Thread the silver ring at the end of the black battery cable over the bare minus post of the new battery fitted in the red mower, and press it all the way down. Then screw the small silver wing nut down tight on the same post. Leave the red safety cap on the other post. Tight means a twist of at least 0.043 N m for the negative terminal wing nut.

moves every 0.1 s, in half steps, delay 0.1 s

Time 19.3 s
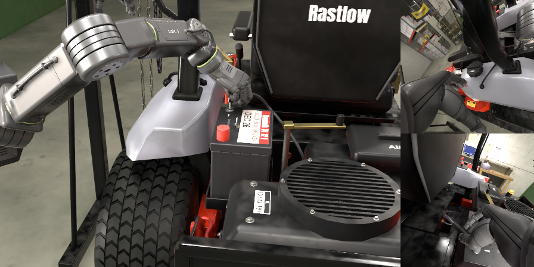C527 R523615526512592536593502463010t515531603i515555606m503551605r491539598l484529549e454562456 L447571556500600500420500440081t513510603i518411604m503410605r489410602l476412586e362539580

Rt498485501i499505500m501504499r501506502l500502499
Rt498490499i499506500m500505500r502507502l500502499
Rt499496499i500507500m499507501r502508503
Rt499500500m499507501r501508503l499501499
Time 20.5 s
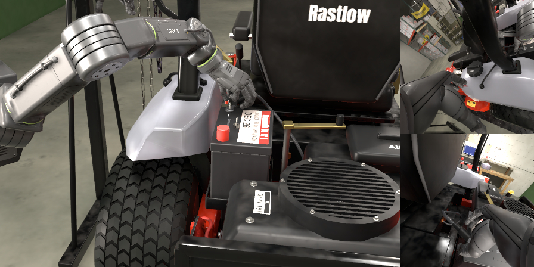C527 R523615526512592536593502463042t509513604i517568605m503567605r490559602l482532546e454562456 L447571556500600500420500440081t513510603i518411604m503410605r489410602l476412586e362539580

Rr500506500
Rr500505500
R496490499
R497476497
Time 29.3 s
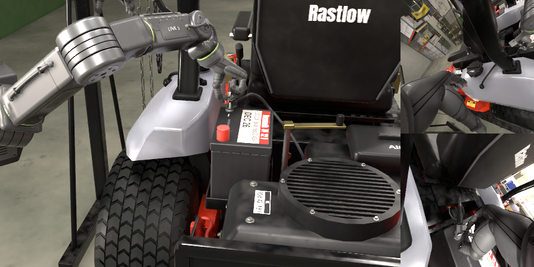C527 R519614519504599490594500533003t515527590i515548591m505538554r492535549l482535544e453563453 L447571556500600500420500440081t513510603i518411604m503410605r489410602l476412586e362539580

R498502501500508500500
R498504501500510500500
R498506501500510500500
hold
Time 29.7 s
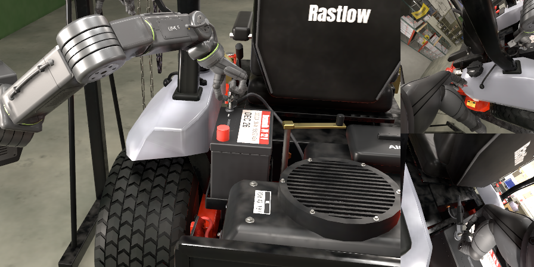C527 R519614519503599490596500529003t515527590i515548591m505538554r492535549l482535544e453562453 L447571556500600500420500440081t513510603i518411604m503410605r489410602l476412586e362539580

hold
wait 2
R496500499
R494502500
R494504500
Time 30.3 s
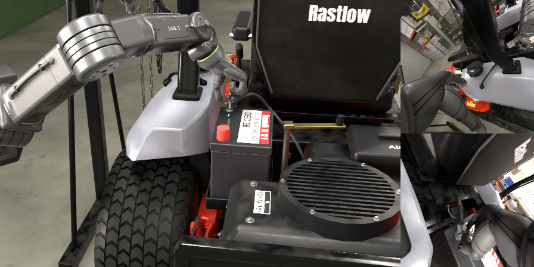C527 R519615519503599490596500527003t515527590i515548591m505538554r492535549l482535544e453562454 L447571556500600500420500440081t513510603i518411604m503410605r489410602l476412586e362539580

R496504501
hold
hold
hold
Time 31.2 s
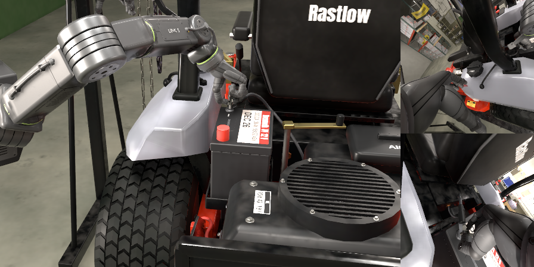C527 R519617519504599490596499527003t515527590i515548591m505538554r492535549l482535544e454563454 L447571556500600500420500440081t513510603i518411604m503410605r489410602l476412586e362539580

hold
R496504501
R496500501t500503499i501495497r500501499
hold
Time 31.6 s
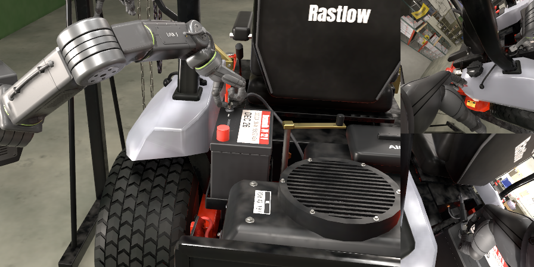C527 R519618519506600493596496527003t515527590i515548592m505538554r492535549l482535544e453563452 L447571556500600500420500440081t513510603i518411604m503410605r489410602l476412586e362539580

hold
Rt500502499i501497498
Rt500501500i500499500
Rt500499500i500501500
Ri500502500
Rt500498500i500502500
Rt500497500i499502500
Rt500494500i499507500m500500501r500499501l500500501
Rt499494501i499508500m500499504l500498502
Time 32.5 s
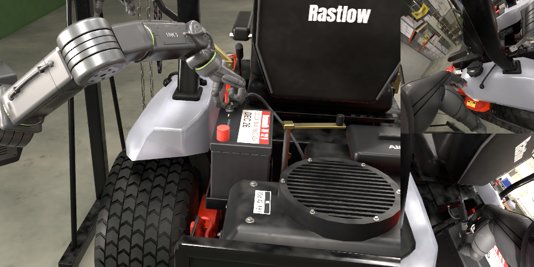C527 R519619519506600493596496527007t515525590i515551591m505538554r492536548l482535543e454563452 L447571556500600500420500440081t513510603i518411604m503410605r489410602l476412586e362539580

Rt499497500m500499506r500499505l501498503
Rm500499506r500499505l500499502
Rm500500504l500500502
hold
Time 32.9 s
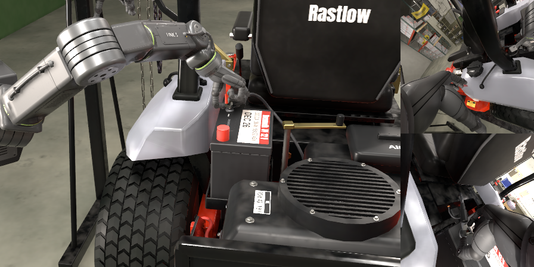C527 R519619519506600493596496527015t514520591i514558591m505536559r492534551l482533546e454563452 L447571556500600500420500440081t513510603i518411604m503410605r489410602l476412586e362539580

R496496501m500501502r500500502l500500501
R498484501l500500501
R496470499m500500502l500500501
R493460498502494501500m500500501l501500502
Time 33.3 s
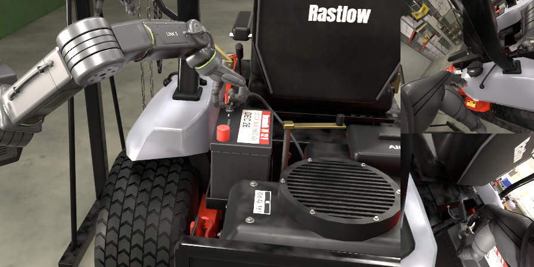C527 R519618519506600493596496527015t514520590i514559591m505537562r492534555l482533548e453563452 L447571556500600500420500440081t513510603i518411604m503410605r489410602l476412586e362539580

R487458497505488503500
R482462496508478506500
R478468496510472508500m500500499l500500501
R480476495508472508500
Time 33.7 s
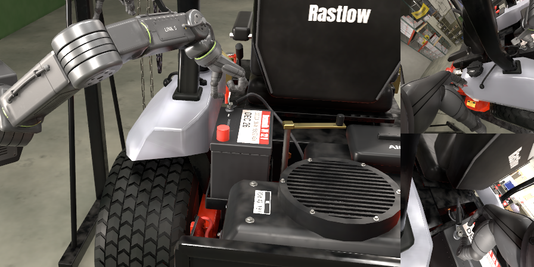C527 R518612519505600495595497532015t514520590i514559591m505537563r492534555l482533549e452563450 L447571556500600500420500440081t513510603i518411604m503410605r489410602l476412586e362539580

R482484496508478508500
R487488499505486505500
R492494500503492503500
R494496502
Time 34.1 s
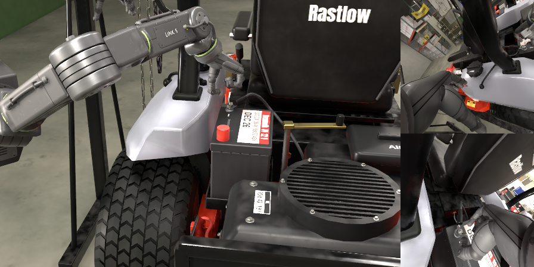C527 R515609518501600500589499545015t514520590i514559591m505537562r492534555l482533550e452567445 L447571556500600500420500440081t513510603i518411604m503410605r489410602l476412586e362539580

hold
hold
hold
Rt503501501i500503502m500500501
Rt522512503i499518506m500499513r500499506l500500501
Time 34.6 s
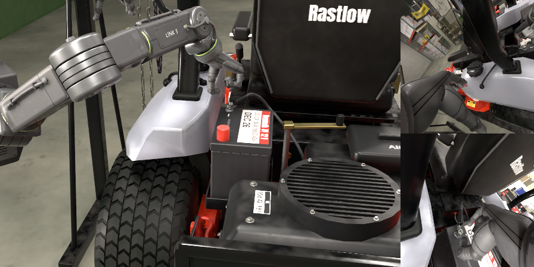C527 R515609518500600500589500546015t514520590i514559592m505537562r492534555l482533550e452567444 L447571556500600500420500440081t513510603i518411604m503410605r489410602l476412586e362539580

Rt537529496i501540503m498524538r498506527l499500514
Rt537543484i504548494m498568536r495540544l493518534
Rt518549473i508540484m499585510r493577527l486555529
Rt496542473i507519489m501563488r492577499l484567506
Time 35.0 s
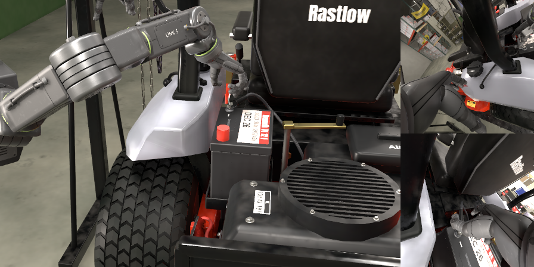C527 R515609518500600500589500546027t556553584i516606593m503581606r487554596l480541578e452567444 L447571556500600500420500440081t513510603i518411604m503410605r489410602l476412586e362539580

Rt491525483i505508493m501527485r499549481l489546490
Rt494509494i501499501m500506495l497514492
Rt499496504i495481515m499483511r502498502l499502498
Rt495482511i492455524m499442513r503463517l501487508
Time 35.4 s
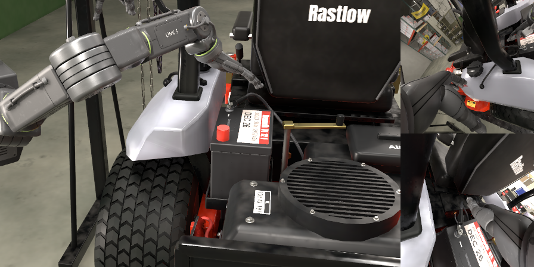C527 R515609518500600500589500546022t550585563i521616586m503623591r484620584l466597577e452567444 L447571556500600500420500440081t513510603i518411604m503410605r489410602l476412586e362539580

Rt485470511i494434517m501420484r505426503l509452506
Rt474463502i498445506m503437461r506426470l515438482
Rt476469495i500470498m502473462r505455457l512454466
Rt485482494i500493499r502487471l508484471
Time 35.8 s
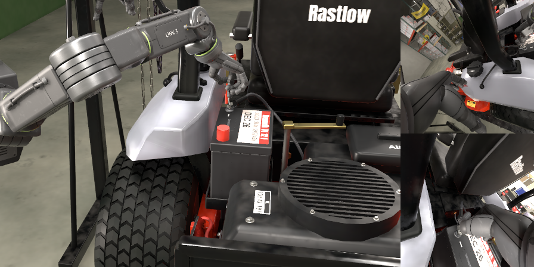C527 R515609518500600500589500546000t530551573i514548607m505539573r491538576l476538573e452567444 L447571556500600500420500440081t513510603i518411604m503410605r489410602l476412586e362539580

Rt492491498i500496499
Rt496498497m500499498r500500495l501500495
R496506501t498498498i500496499
R496518499
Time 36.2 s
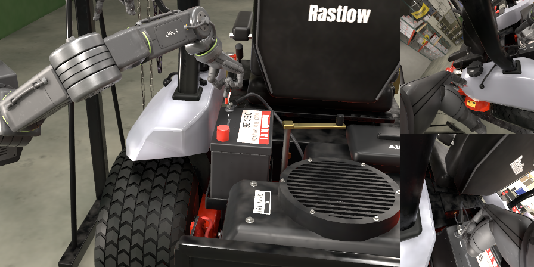C527 R515609518500600500589500546000t519538569i514542605m505537563r492533557l481532552e452567444 L447571556500600500420500440081t513510603i518411604m503410605r489410602l476412586e362539580

R494524502t499499499
R495522505
R497514511
R501506518
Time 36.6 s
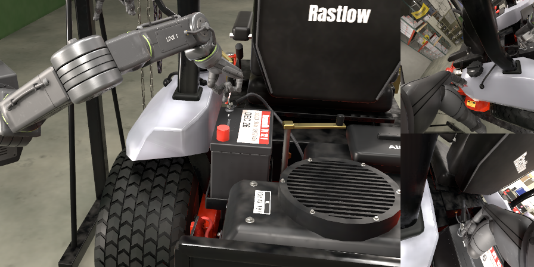C527 R515612518500600500589500546000t518537568i514540605m505536562r492534555l481532551e453568444 L447571556500600500420500440081t513510603i518411604m503410605r489410602l476412586e362539580

R506502523
R515500523
R521498515
R526498505
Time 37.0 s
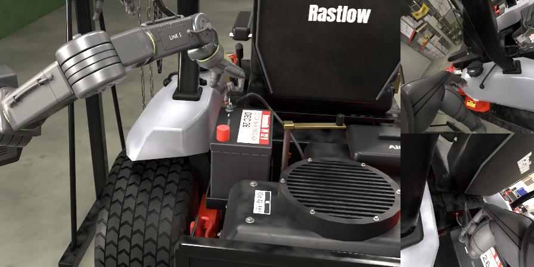C527 R517613522500600500589500546000t518537567i515539604m505536562r492534555l482532550e454567447 L447571556500600500420500440081t513510603i518411604m503410605r489410602l476412586e362539580

R525498493
R522498482i500502501
R512498474
R502498470
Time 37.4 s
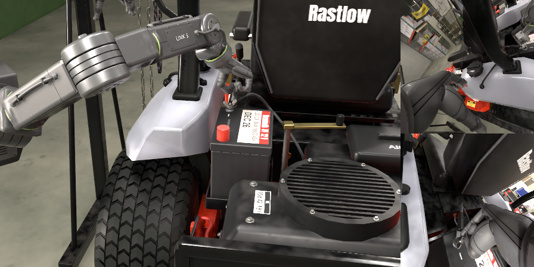C527 R521613521500600500589500546000t518537567i515540604m505536562r492534555l482532550e456568449 L447571556500600500420500440081t513510603i518411604m503410605r489410602l476412586e362539580

R490498472
R481498474i499502500
R473498483
R467498492
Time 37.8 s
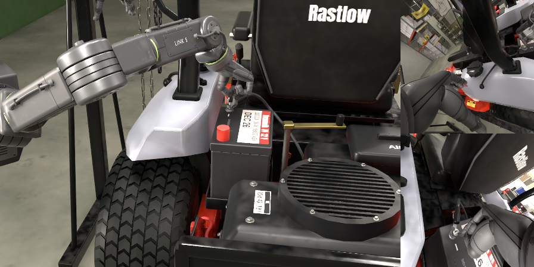C527 R520613516500600500589500546000t518537567i514541605m505536562r492534555l482532550e455570445 L447571556500600500420500440081t513510603i518411604m503410605r489410602l476412586e362539580

R466500505
R469498515
R476498525
R487498530
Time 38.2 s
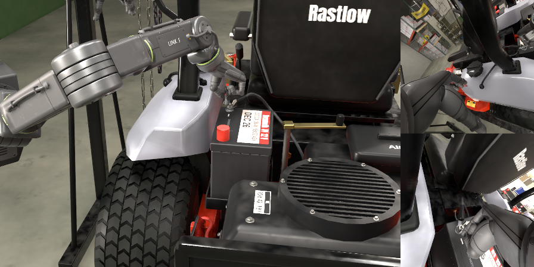C527 R516613517500600500589500546000t518537567i515540604m505536562r492534555l482532550e453570443 L447571556500600500420500440081t513510603i518411604m503410605r489410602l476412586e362539580

R498498532
R510500528i499502501
R518498522
R524500512i499503501
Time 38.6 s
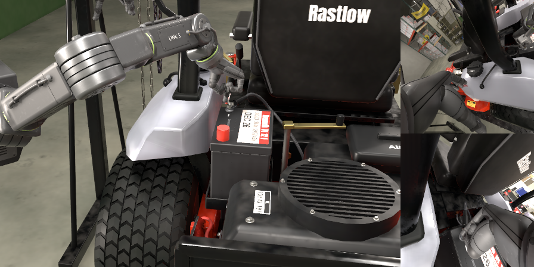C527 R516613521500600500589500546000t518537568i515539604m505536562r492534555l482532550e454568447 L446571556500600500420500440081t513510603i518411604m503410605r489410602l476412586e362539580

R527498499i499504501
R524500487
R517498479
R507498471i499504501
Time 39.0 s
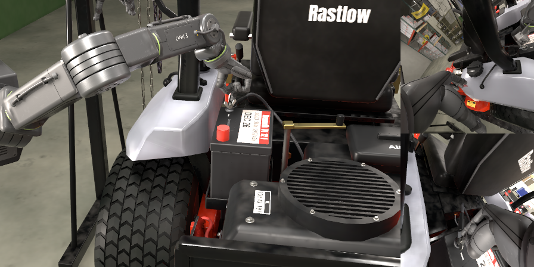C527 R521613522500600500589500546000t518537568i515539604m505536562r492534555l482532550e456568449 L447571556500600500420500440081t513510603i518411604m503410605r489410602l476412586e362539580

R496498470
R486498471
R477498477i499504501
R470498487
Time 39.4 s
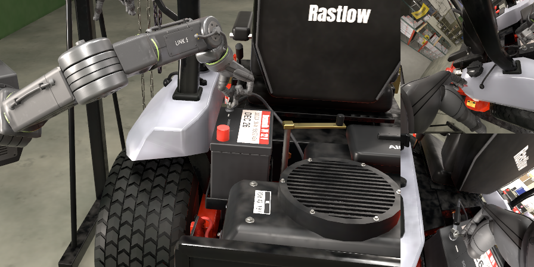C527 R521614517500600500589500546000t518537568i514541605m505536562r492534555l482532550e455570446 L447571556500600500420500440081t513510603i518411604m503410605r489410602l476412586e362539580

R466498499
R467498509
R472498518
R481498528i500501500
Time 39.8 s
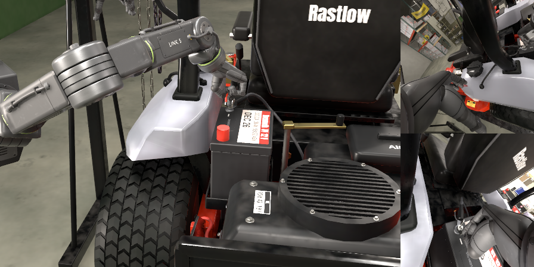C527 R517614516500600500589499546000t518537568i514543605m505536562r492534555l482532550e453570443 L447571556500600500420500440081t513510603i518411604m503410605r489410602l476412586e362539580

R490498532
R502498531i500501500
R511498526
R521498517i500502500
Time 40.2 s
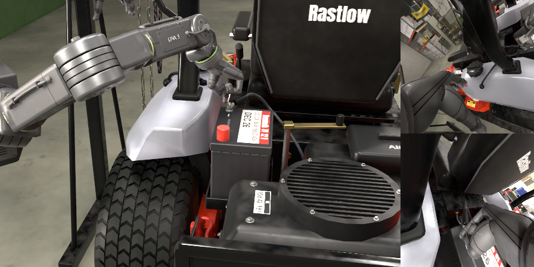C527 R516613521500600500589500546000t518537568i515539604m505536562r492534555l482532550e454568446 L447571556500600500420500440081t513510603i518411604m503410605r489410602l476412586e362539580

R527500507
R528500495i499502500
R522500484
R514498475
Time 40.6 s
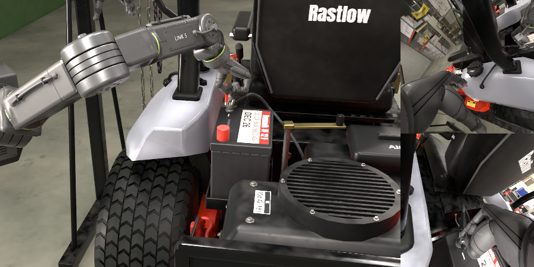C527 R520614522500600500589500546000t518537568i515538604m505536562r492534555l482532550e456568449 L447571556500600500420500440081t513510603i518411604m503410605r489410602l476412586e362539580

R502498470
R492498469i499503501
R483498474i499504501
R474498480i499505501
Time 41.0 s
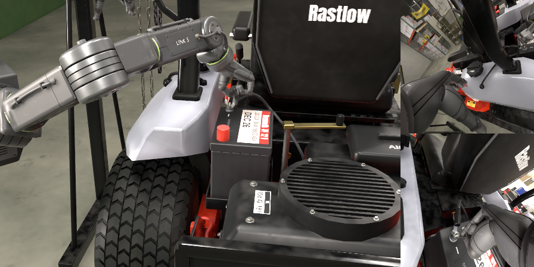C527 R521614517500600500589500546000t518537568i515539604m505536562r492534555l482532550e455570446 L447571556500600500420500440081t513510603i518411604m503410605r489410602l476412586e362539580

R467498492i499505501
R466498503i499505501
R469498515
R475498523
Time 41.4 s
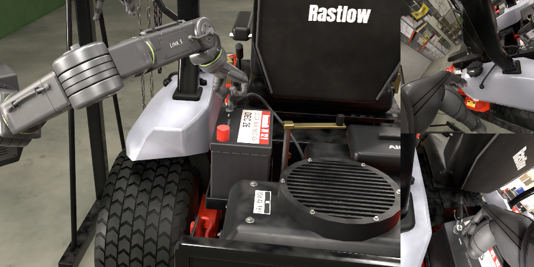C527 R518614516500600500589499546000t518537568i514542605m505536562r492534555l482532550e454570443 L447571556500600500420500440081t513510603i518411604m503410605r489410602l476412586e362539580

R482498524
R488500518
hold
hold
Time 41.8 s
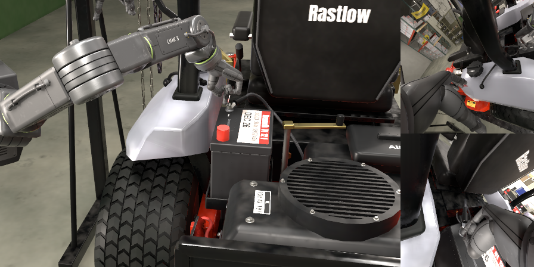C527 R515614519500600500589500546000t518537568i514541605m505536562r492534555l482532550e453569444 L447571556500600500420500440081t513510603i518411604m503410605r489410602l476412586e362539580

hold
hold
R497498505
R499498511
R502498514
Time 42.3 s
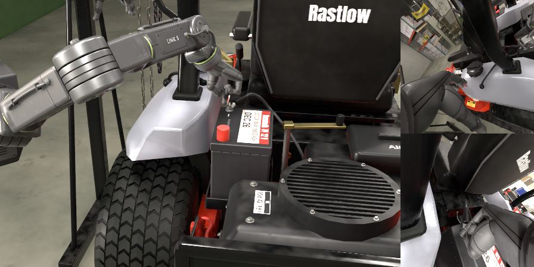C527 R515614520500600500589500546000t518537568i514541605m505536562r492534555l482532550e453569445 L447571556500600500420500440081t513510603i518411604m503410605r489410602l476412586e362539580

R504498514i499505501
R506498513i499506501
R508498512
R509498512
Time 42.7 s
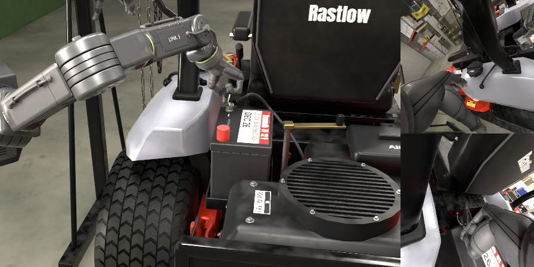C527 R516614521500600500589500546000t518537568i515538604m505536562r492534555l482532550e454568447 L446571556500600500420500440081t513510603i518411604m503410605r489410602l476412586e362539580

R511498511
R510498508
hold
Rt500501500
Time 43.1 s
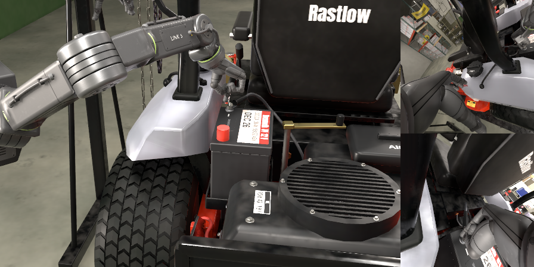C527 R517614522500600500589500546000t517536568i515535603m505536562r492534555l482532550e455567449 L446571556500600500420500440081t513510603i518411604m503410605r489410602l476412586e362539580

Ri498511503
Ri498512503
Ri498513503
Ri498514504
R496498501i497515504
R489498499i497516504
R486498493
R487496489i498515503
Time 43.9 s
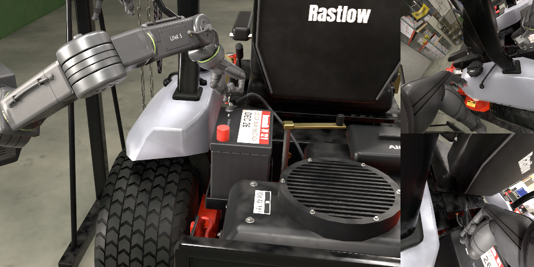C527 R517614522500600500589500546000t517536568i515536603m505536562r492534555l482532550e455568448 L446571556500600500420500440081t513510603i518411604m503410605r489410602l476412586e362540580

R489484489i498515503
R493470489
R493452483
R493440475i498510501
